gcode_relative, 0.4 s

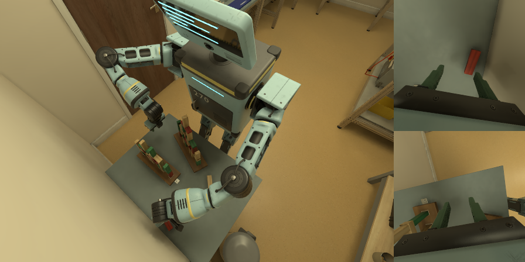R 294 -235 111, 0 -25 -97, -100 -2 0, 44. L 582 154 65, -1 -3 -100, 98 -19 0, 71. Base. Camera 534 324 1009, -36 -34 -87, -65 76 -3

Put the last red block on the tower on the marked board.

T2 G91 G1 X8.7 Y3.6 Z-15.7 A1.3 B-0.4 C-0.4 S71.0
